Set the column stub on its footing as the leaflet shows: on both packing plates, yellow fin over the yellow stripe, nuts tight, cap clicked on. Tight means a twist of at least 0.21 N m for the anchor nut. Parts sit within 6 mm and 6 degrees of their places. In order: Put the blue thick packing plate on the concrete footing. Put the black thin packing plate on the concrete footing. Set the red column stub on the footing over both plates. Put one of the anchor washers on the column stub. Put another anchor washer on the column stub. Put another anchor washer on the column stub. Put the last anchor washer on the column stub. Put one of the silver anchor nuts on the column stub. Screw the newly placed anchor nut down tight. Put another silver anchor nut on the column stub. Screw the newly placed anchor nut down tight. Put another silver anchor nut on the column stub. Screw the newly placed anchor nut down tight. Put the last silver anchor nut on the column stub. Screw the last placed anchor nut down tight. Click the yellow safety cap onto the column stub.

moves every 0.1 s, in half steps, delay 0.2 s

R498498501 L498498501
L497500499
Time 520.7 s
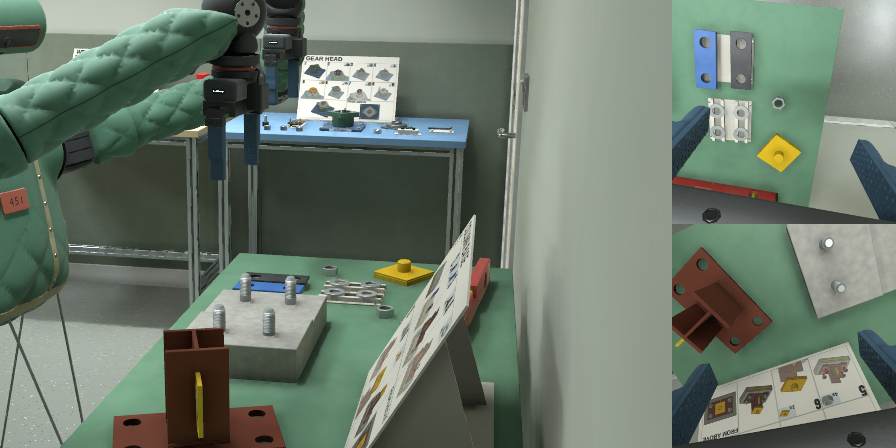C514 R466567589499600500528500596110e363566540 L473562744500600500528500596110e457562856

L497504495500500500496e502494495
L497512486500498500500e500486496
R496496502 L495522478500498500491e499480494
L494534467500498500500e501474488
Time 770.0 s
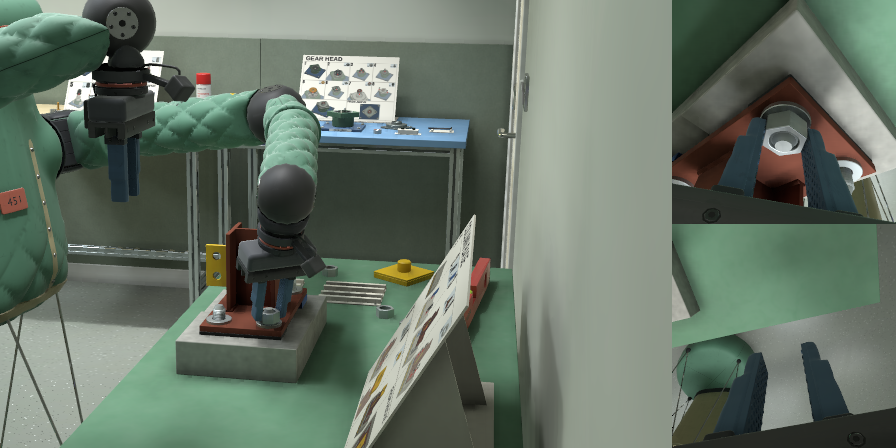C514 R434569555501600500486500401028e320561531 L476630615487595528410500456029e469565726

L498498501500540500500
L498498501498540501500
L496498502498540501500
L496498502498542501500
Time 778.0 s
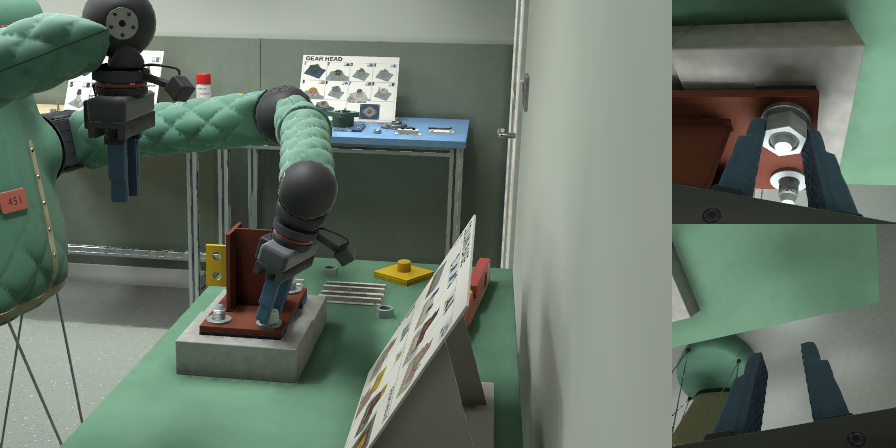C514 R434569555501600500486500401028e319561531 L475630615472595513457500410029e473566733

L496498502500530500500
L497496504500488500500
hold
hold
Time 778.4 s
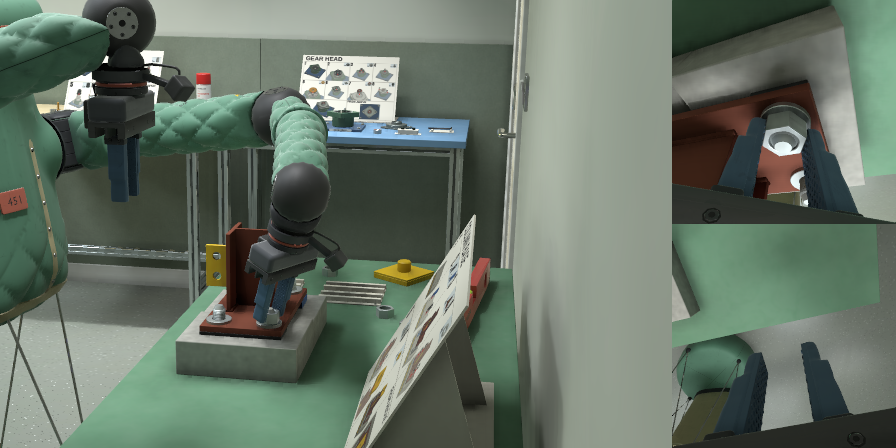C514 R434569555501600500486500401028e319561531 L475630615477595520436500423030e471566729

hold
hold
L499496503500498500490
hold
hold
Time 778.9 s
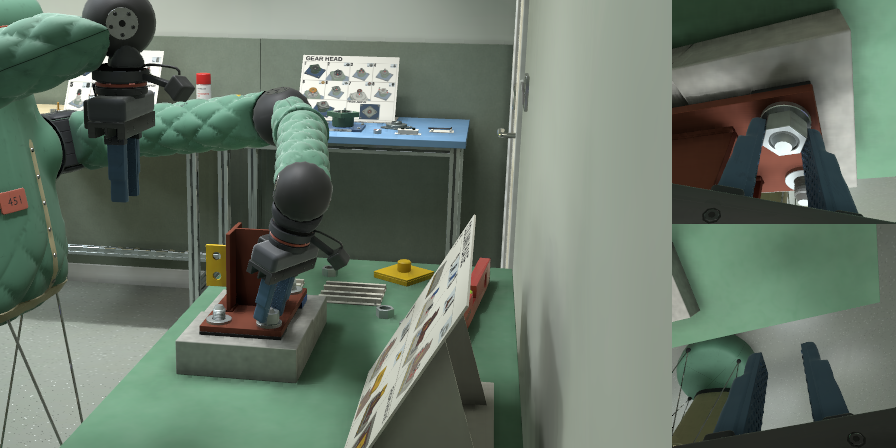C514 R434569555501600500486500401028e319561531 L475630615475595518443500418029e472566731

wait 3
L499496503500500500500
L499496503500502500500
L499496503500504500500
L498496501500506500500
hold
hold
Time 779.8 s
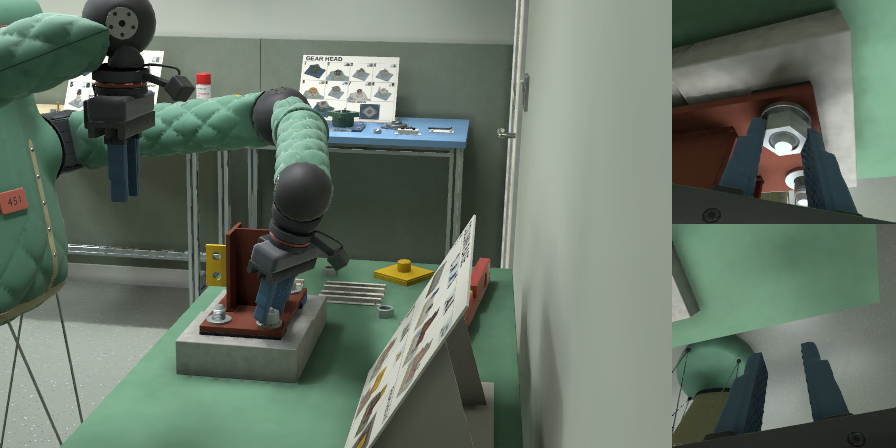C514 R434569555501600500486500401028e319561531 L475630615475595518442500418029e472566730

L499496503499504498515
hold
L499496503500502500500
hold
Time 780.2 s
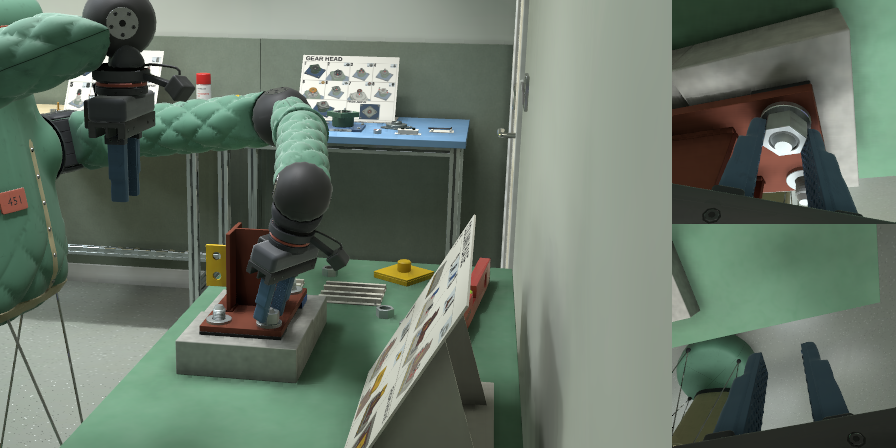C514 R434569555501600500486500401028e319561531 L475630615475595518441500419029e472566730

hold
hold
L498492501
L498484501
L500474500
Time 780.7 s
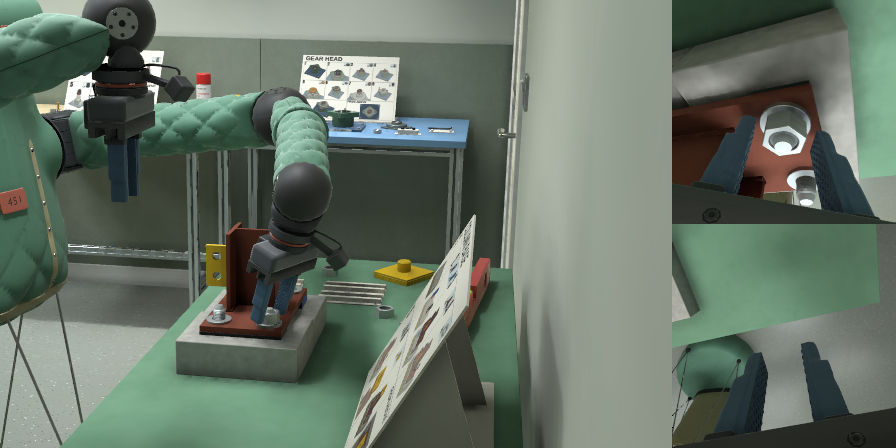C514 R434569555501600500486500401028e319561531 L476630615476595518441500420044e472566730

L503466501
L513456503
L527452504
L552460501
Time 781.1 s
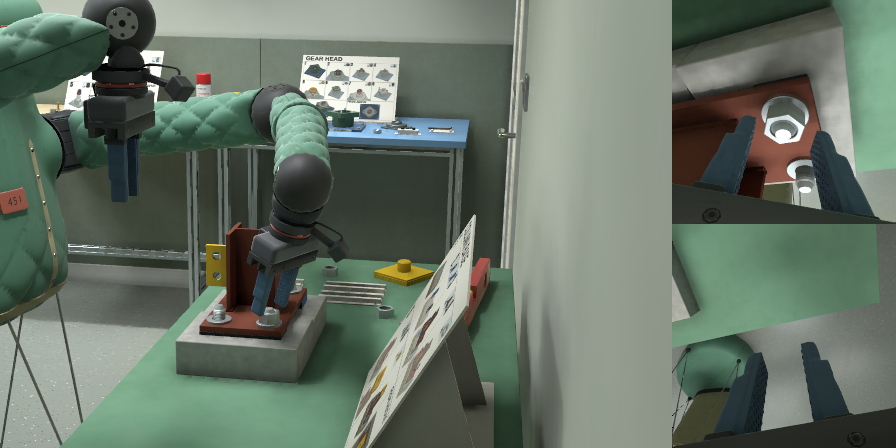C514 R434569555501600500486500401028e319561531 L476626614476595518441500420044e471564730

L570474500
L580486507
L582492516
L574498534
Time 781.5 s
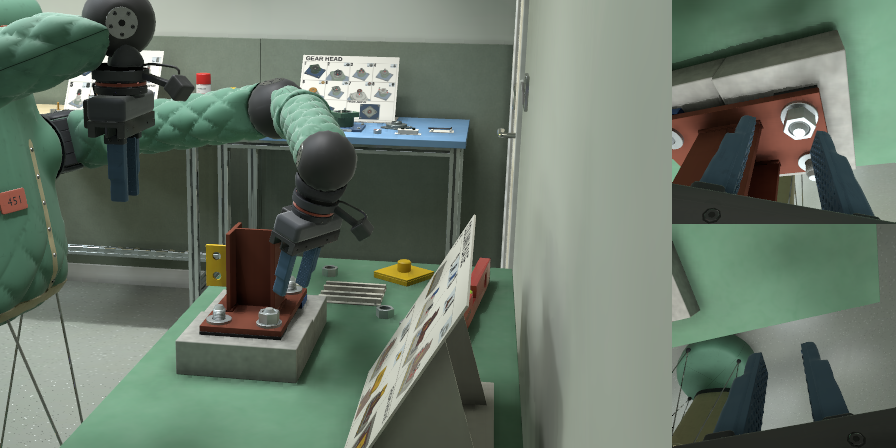C514 R434569555501600500486500401028e319561531 L486618614475595518441500420044e470562728

L564504551499502498503
L559510562499506498500
L553512565500510500500
L551516566500512500500
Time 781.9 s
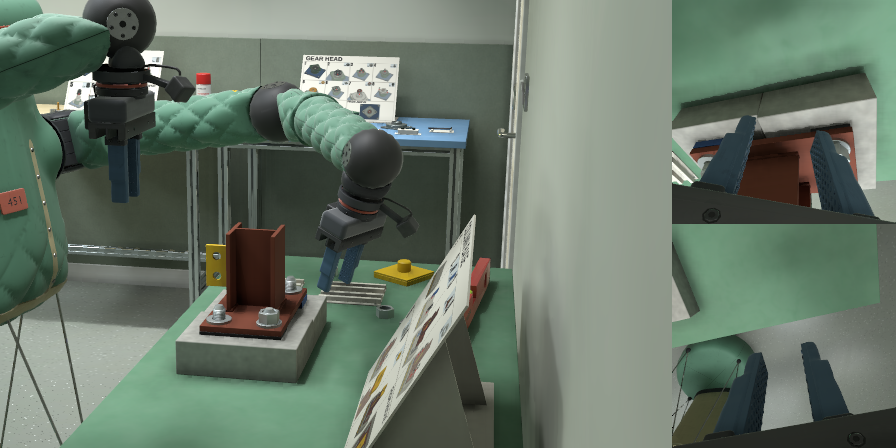C514 R434569555501600500486500401028e319561531 L503618620475595518440500420046e471563730

L549516565500514500500
L550514567500514500500
L547512566499514498500
L545512567499514498500
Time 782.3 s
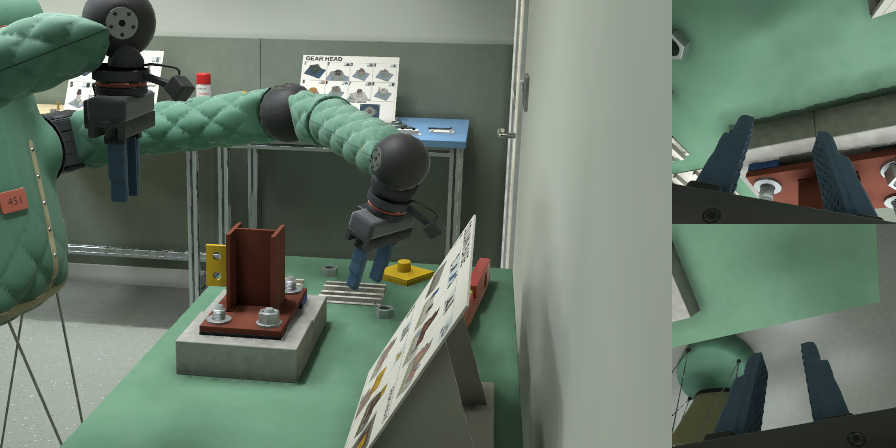C514 R434569555501600500486500401028e319561531 L514622634477595520433500425047e475565739

R497496504 L548516568500514500500e506512517
L545524562500514500500e506520512
L540534556500514500500e507530510
L528544542500514500500e505534502
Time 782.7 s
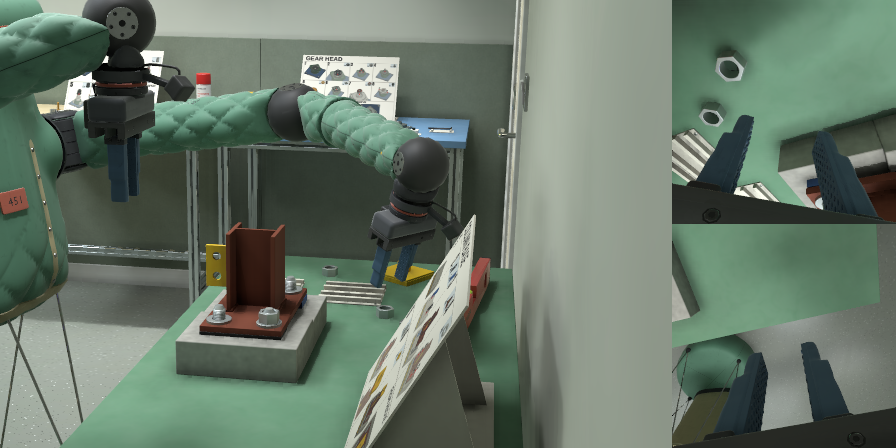C514 R434569555501600500486500401028e319561531 L525625648479595522426500433047e478566749

L520548530500512500500
L512542519500508500500
L510532515500504500500
L505520511
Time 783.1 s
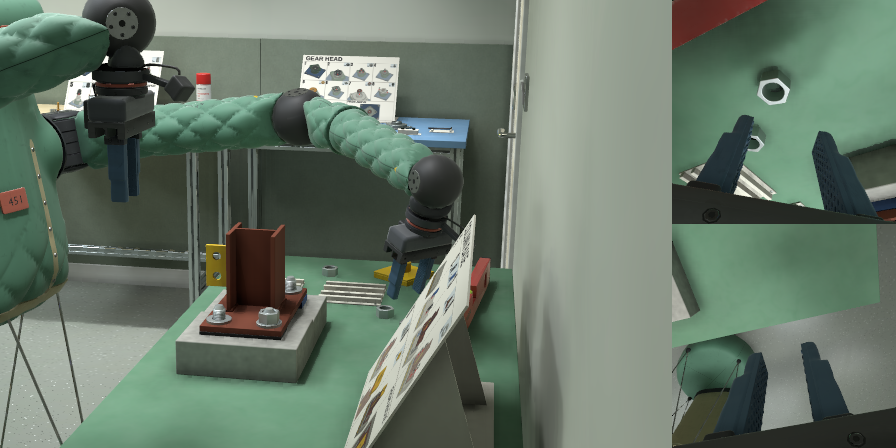C514 R434569555501600500486500401028e319561531 L532635657481595524420499441047e480570754

L502512508
L500504504
hold
hold
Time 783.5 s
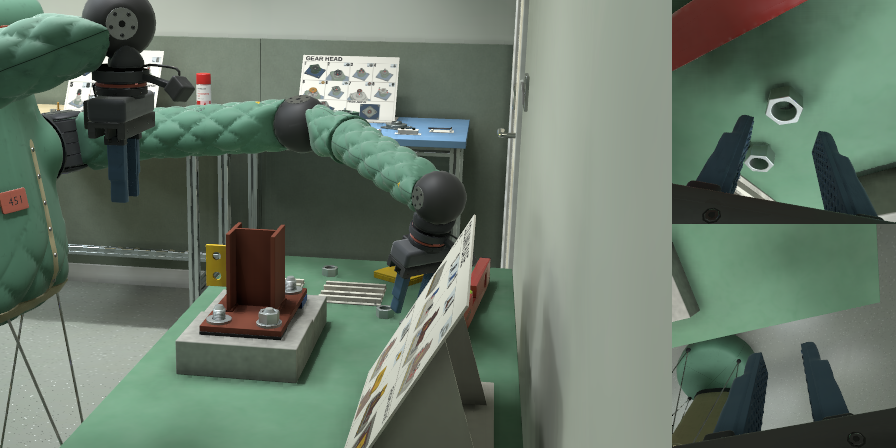C514 R434569555501600500486500401028e319561531 L534641659482595524419499442047e480573755

L499502503
L499510503499498498496
L497516504
L497520504500498500496
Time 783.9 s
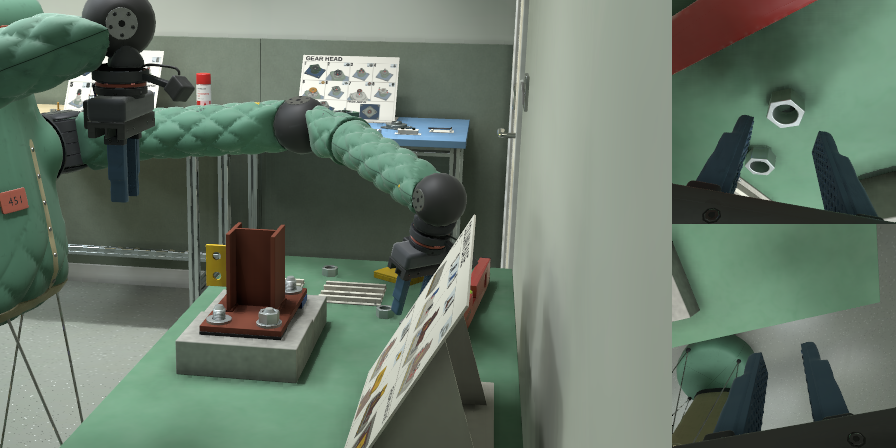C514 R434569555501600500486500401028e319561531 L534642659482595524419499442047e480573755

L499522503
L499522503500498500500
L499516503
L499510503500498500500
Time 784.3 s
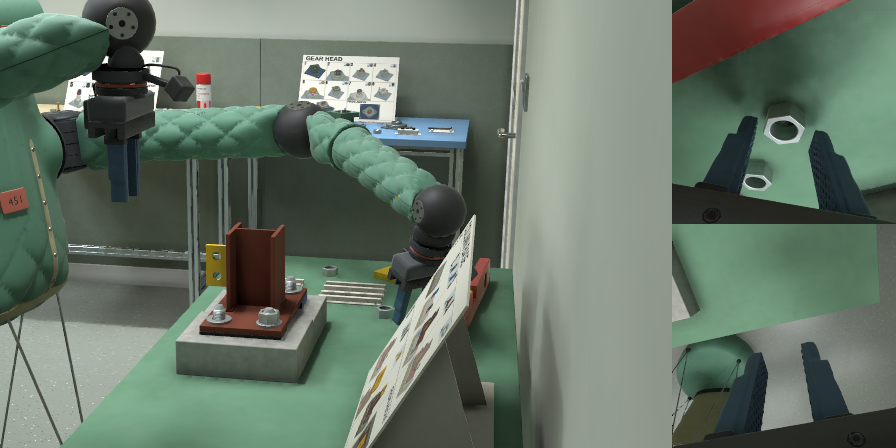C514 R434569555501600500486500401028e319561531 L534647659482595524420500441041e480576755

L497504504
L497500504
hold
L499496503500500500495
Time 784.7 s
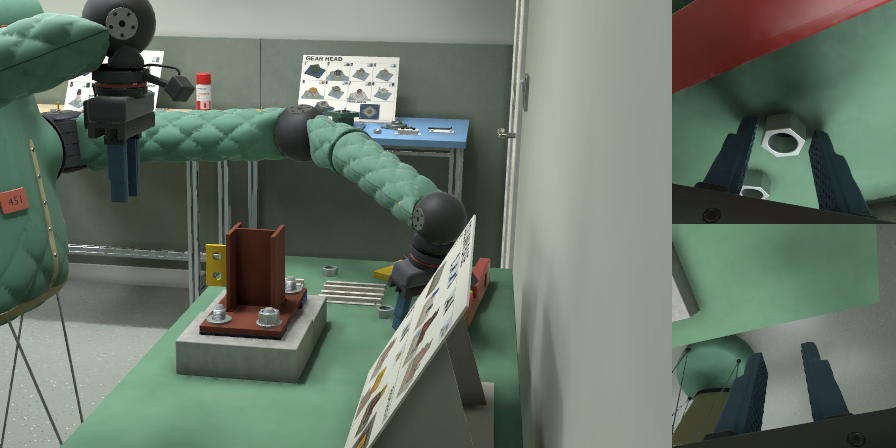C514 R434569555501600500486500401028e319561531 L534649659481595524420500440041e481578755

hold
hold
hold
L497498504499500498463
hold
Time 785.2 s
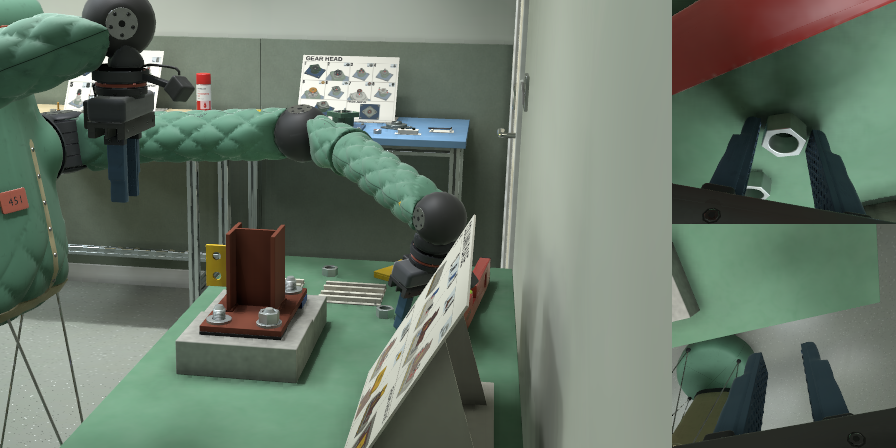C514 R434569555501600500486500401028e319561531 L534649659481595524420500440036e481578755

L499496503500500500500
hold
hold
hold
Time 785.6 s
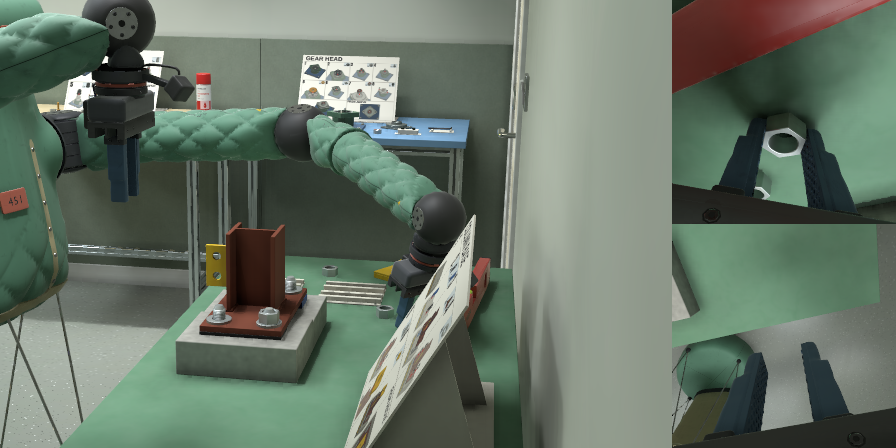C514 R434569555501600500486500401028e319561531 L534649659482595524420500440029e481578755

hold
L497494504
hold
L499492503
L499486503
L499478503
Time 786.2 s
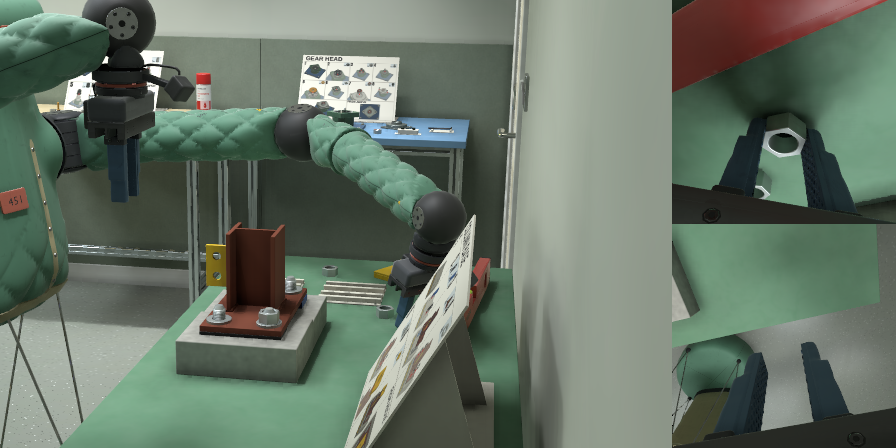C514 R434569555501600500486500401028e319561531 L534649659482595524420500440029e481577755

L497472504
L496464502
L494458501
L490454498
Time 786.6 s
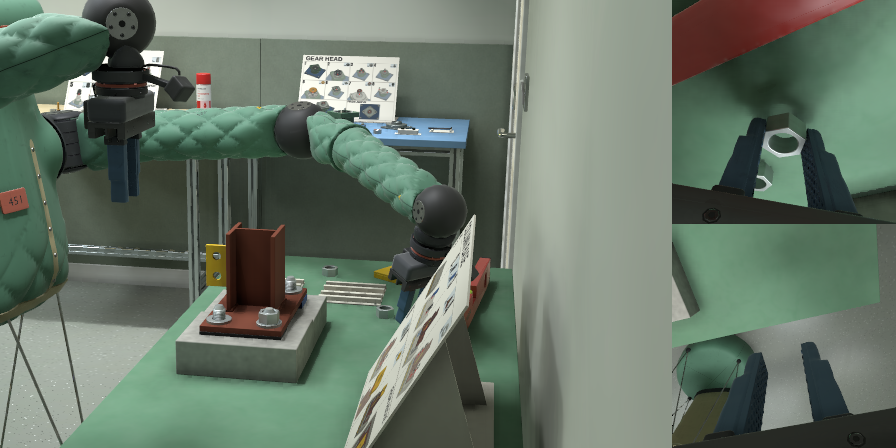C514 R434569555501600500486500401028e319561531 L534645659482595524420500440029e480576756

L481454489
L474452480
L465454471
L459458463
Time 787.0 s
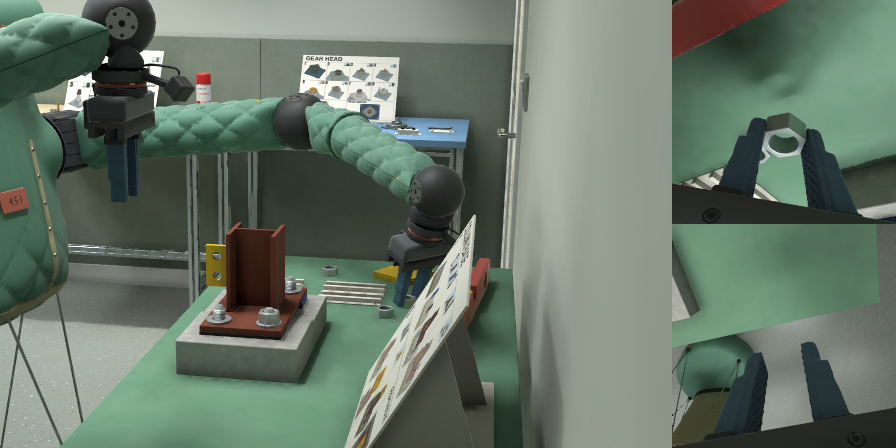C514 R434569555501600500486500401028e319561531 L532637658482595524420500440029e480571756

L452460459
L452462459
L453464461
L451466460
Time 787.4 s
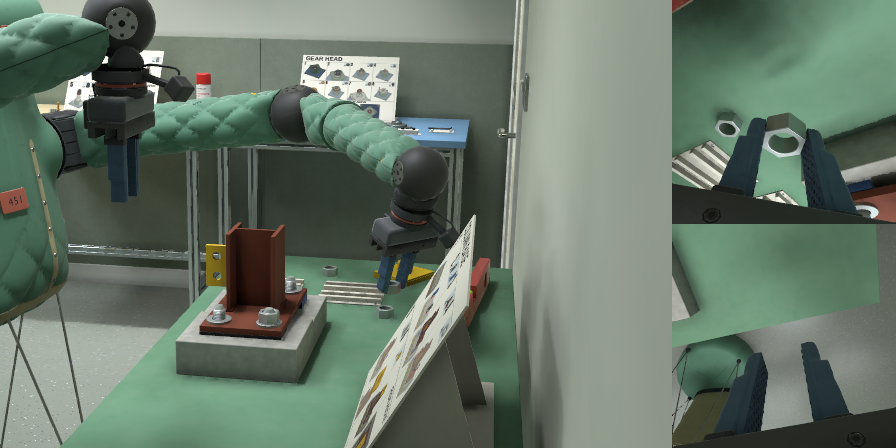C514 R434569555501600500486500401028e319561531 L524628649482595524420500440029e478567751

L452466459
L454468458
L454472454500498500500
L452478450e478496435
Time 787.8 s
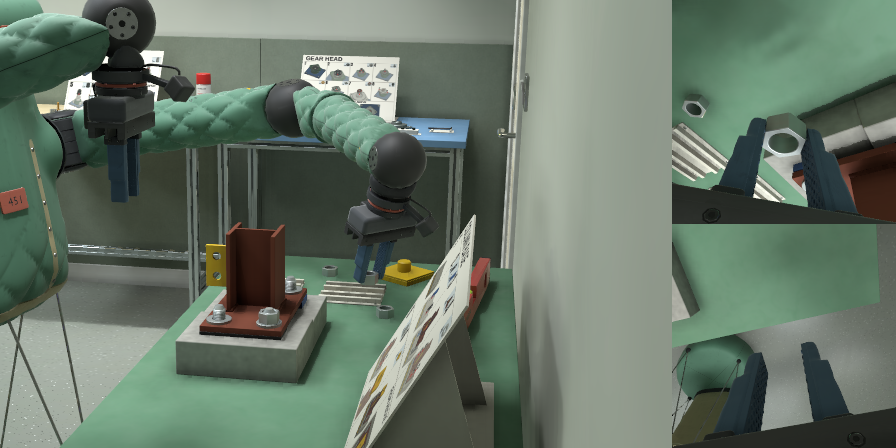C514 R434569555501600500486500401028e319561531 L514621640482595524420500440029e476563745

L455482447
L461486446
L460490444
L460492444
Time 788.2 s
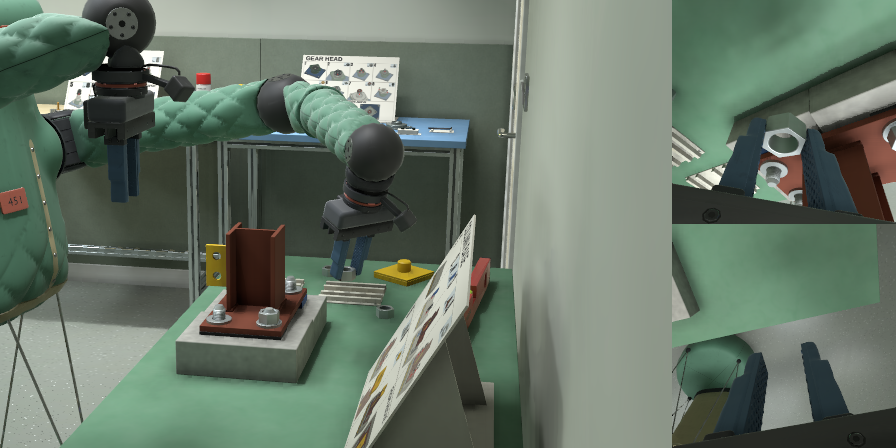C514 R434569555501600500486500401028e319561531 L505617629482595524421500439029e473560736

L458494443500498500500
L458494445
L456492444
L455492447
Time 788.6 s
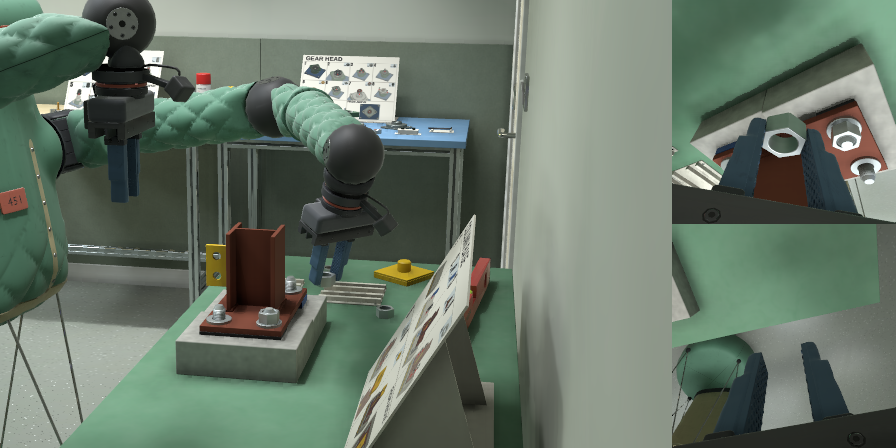C514 R434569555501600500486500401028e319561531 L497615616481595524421500438029e468561724

L447492457
L438494471498498501500
L433496492
L432498512
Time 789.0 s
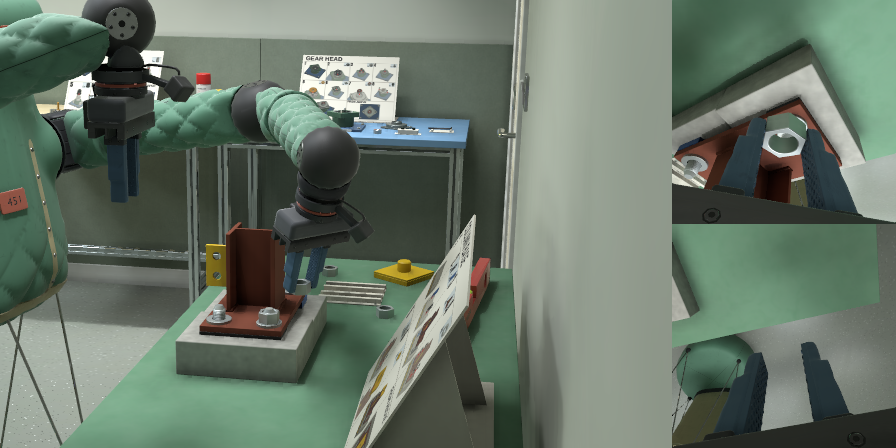C514 R434569555501600500486500401028e319561531 L487615604481595524421500438029e463561714

L432498526
L432496530500498500500
L439496531
L447496527
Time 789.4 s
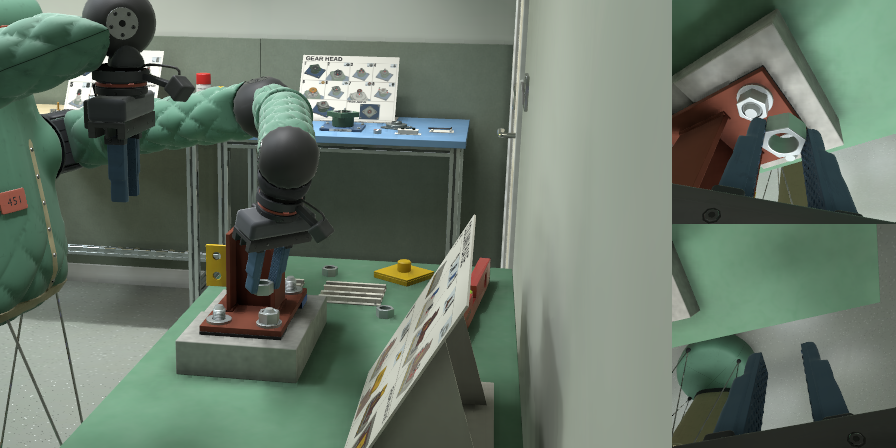C514 R434569555501600500486500401028e320560531 L472615605481595524422500438029e465559718

L455498525
L462500526
L472502528501498502500e504504507
L481504528
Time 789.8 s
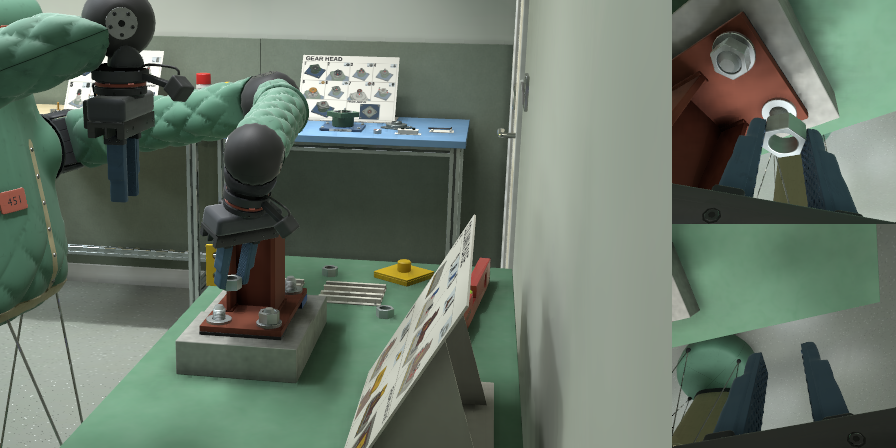C514 R434569555501600500486500401028e319561531 L461615610481595523422500437029e467558724

L488504524
L493502522
L495500516
L496500511
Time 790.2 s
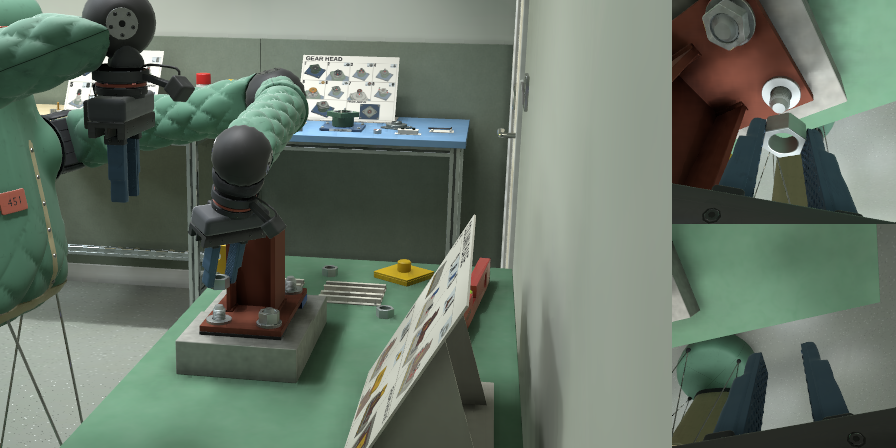C514 R434569555501600500486500401028e320561531 L456616615480595524423500436029e469557729

hold
hold
hold
hold
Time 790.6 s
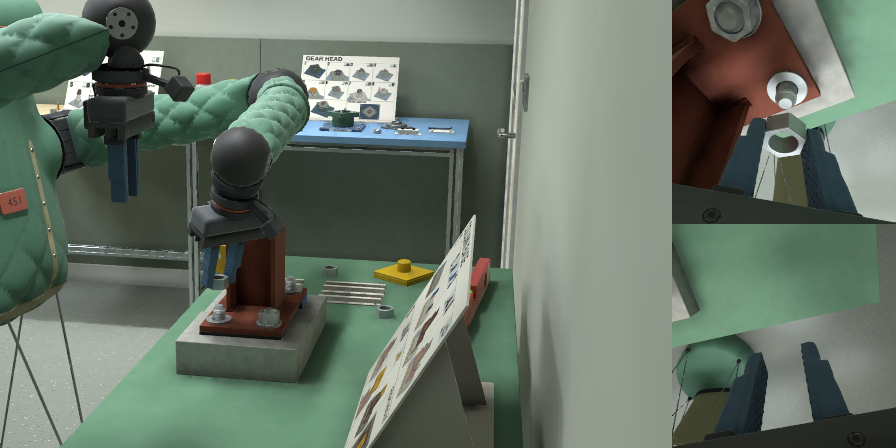C514 R434569555501600500486500401028e319561531 L456617617480595524423500436029e470557731

hold
L499498503
L499500503
L499502503
L499502503
L499502503
L499504503499498498500
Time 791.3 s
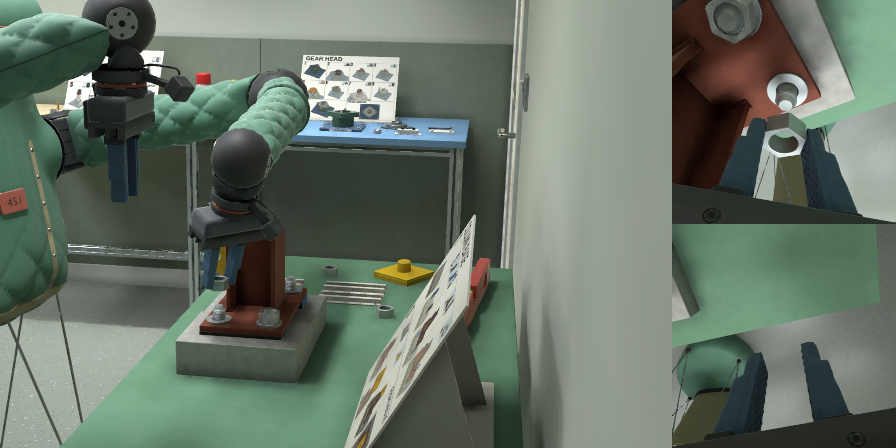C514 R434569555501600500486500401028e320561531 L456618617480595524423500436029e470557731

L499506503
L499506503
L501506502
L501506502
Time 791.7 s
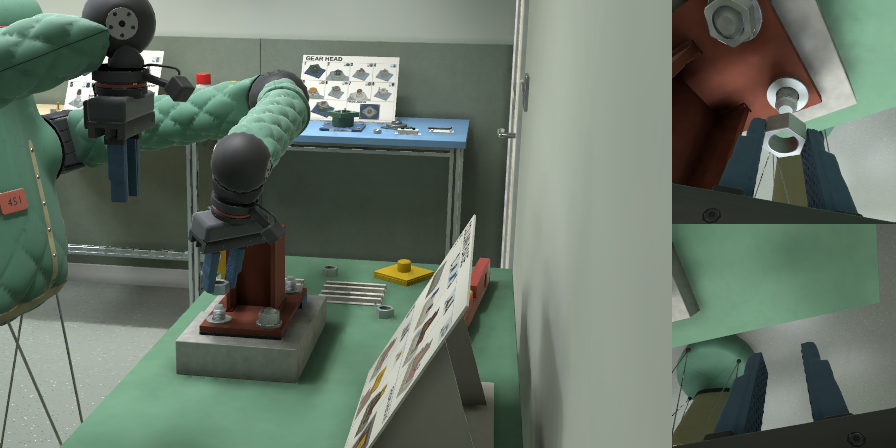C514 R434569555501600500486500401028e320561531 L456619617481595523423500436029e470558731

L499506503
L499506503
L499504503
L497504504
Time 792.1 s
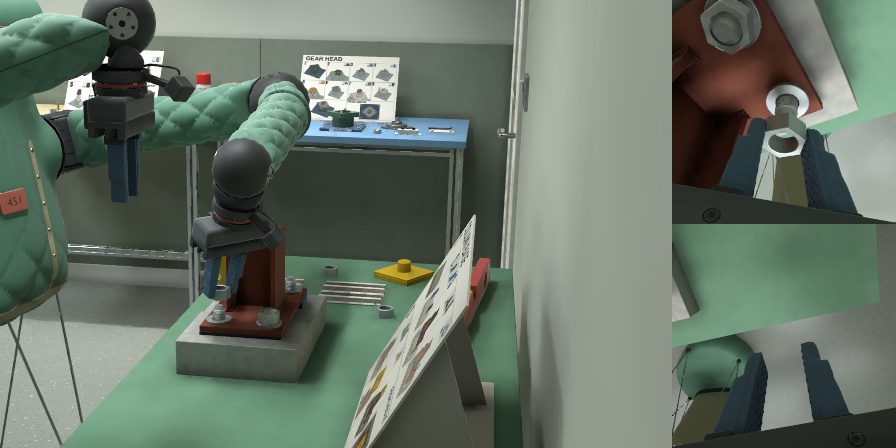C514 R434569555501600500486500401028e319561531 L457622617481595523423500436029e470559731

L497506504
L500508504
L500508504
L499506503
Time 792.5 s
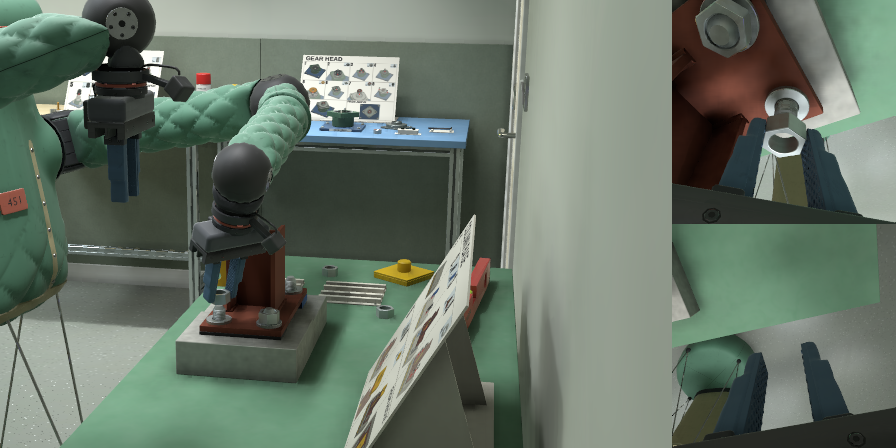C514 R434569555501600500486500401028e319561531 L457624617481595523423500436029e471560731

L499506503
L499508503
L499508503
L499496503500500500500
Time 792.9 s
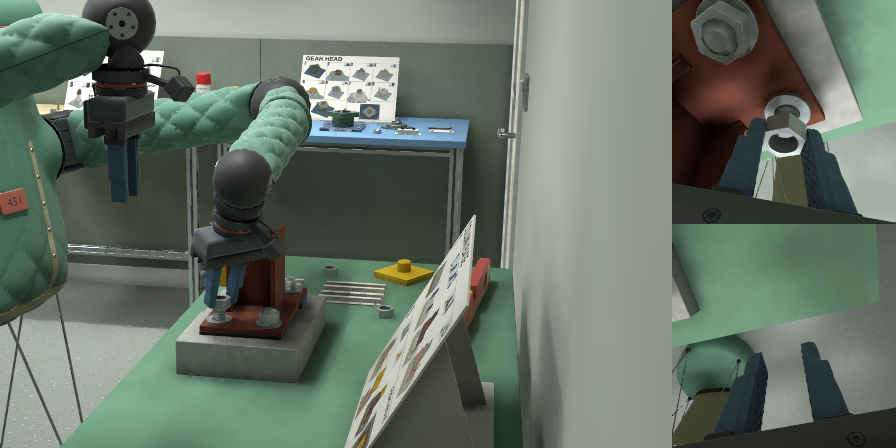C514 R434569555501600500486500401028e319561531 L457626617480595523423500436029e471561731

hold
hold
hold
hold
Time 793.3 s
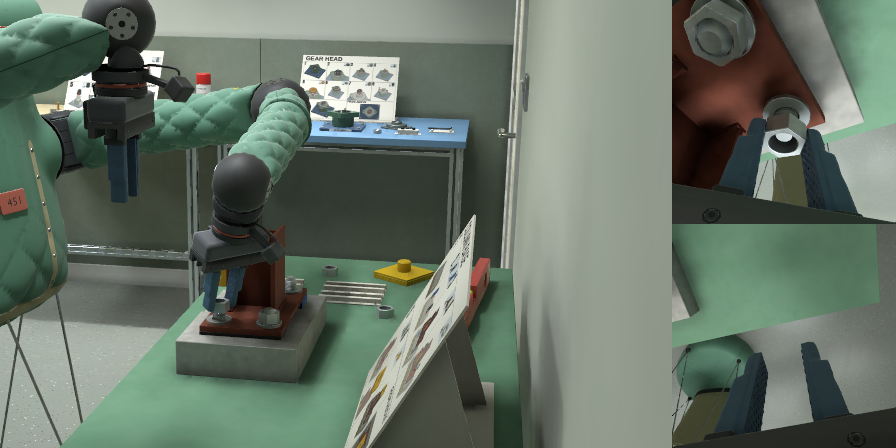C514 R434569555501600500486500401028e320561531 L456627617480595524423500436029e471562731

hold
hold
L499498503499500498500
hold
L499500503
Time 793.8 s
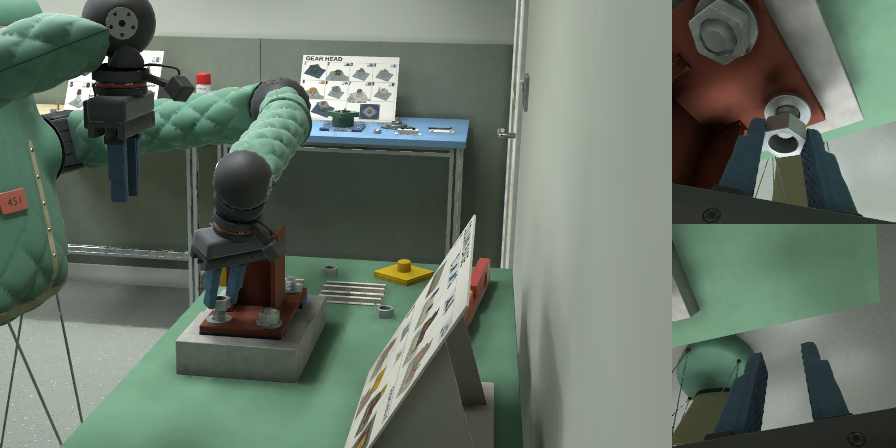C514 R434569555501600500486500401028e320561531 L457626617480595524423500436029e471561731

L497502504
L499504503
L499502503
L499500503
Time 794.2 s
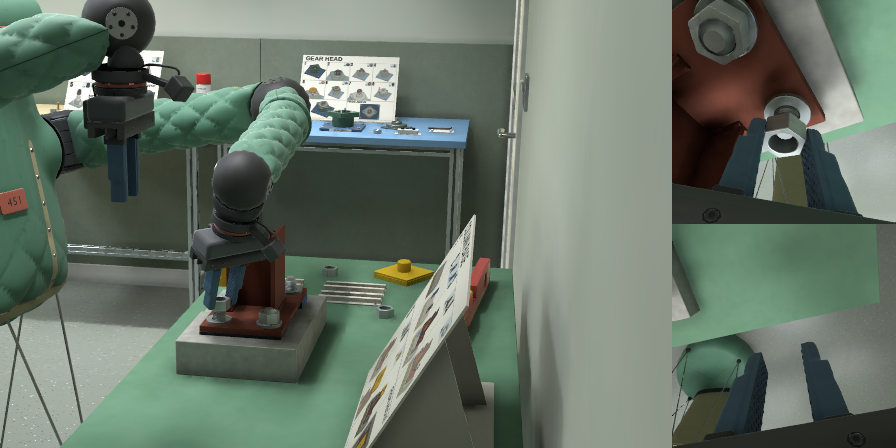C514 R434569555501600500486500401028e320561531 L456626617481595523423500436029e471562731

L499502503
L499504503
L499506503499502498500
hold
L499498503500500500500
hold
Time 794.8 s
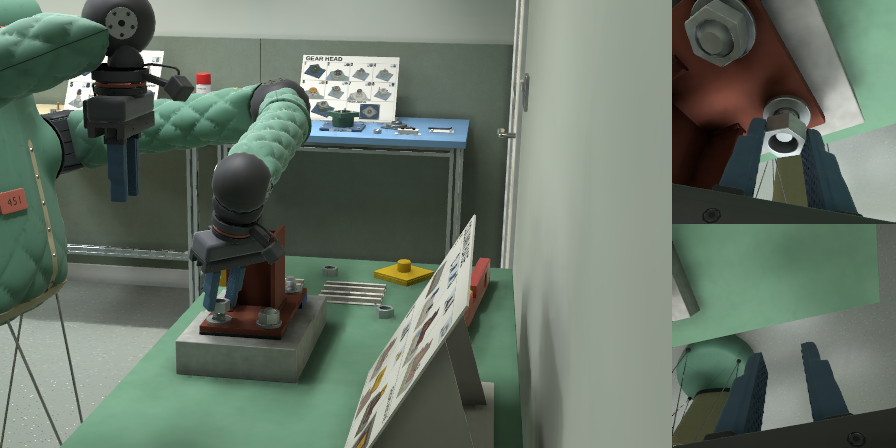C514 R434569555501600500486500401028e320561531 L456627617481595524423500436029e471562730

hold
hold
hold
hold
hold
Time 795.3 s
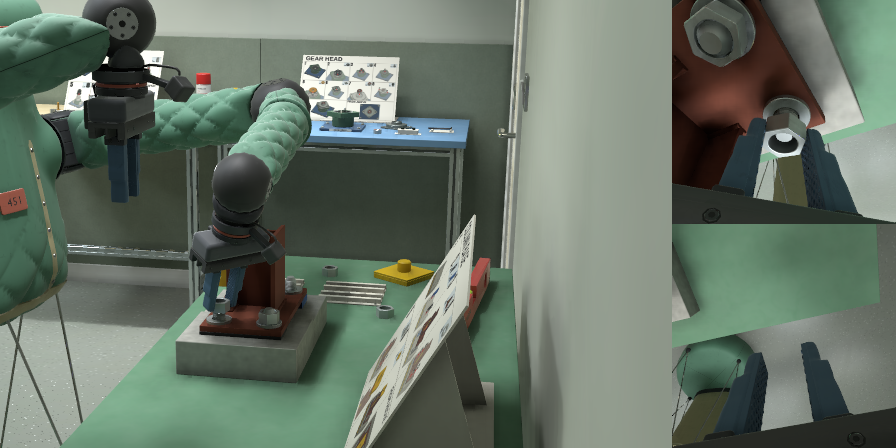C514 R434569555501600500486500401028e320561531 L456627617480595524423500436029e471562730

L499500503499504498500
L499500503499518498500
L499500503500532500500
L499500503500538500500
L498500501499540498500
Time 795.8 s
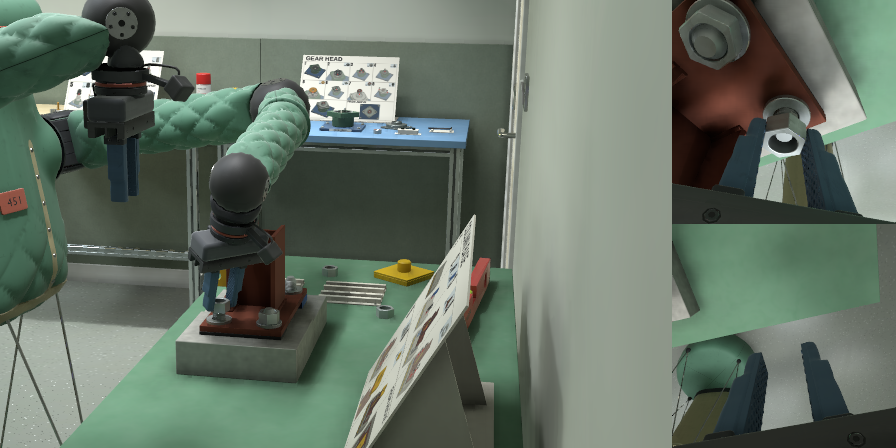C514 R434569555501600500486500401028e320561531 L456627617483595525418500443029e471562730

L500500500499542498500
L501500502500542500500
L500500500500540500500
L500500500499540498500
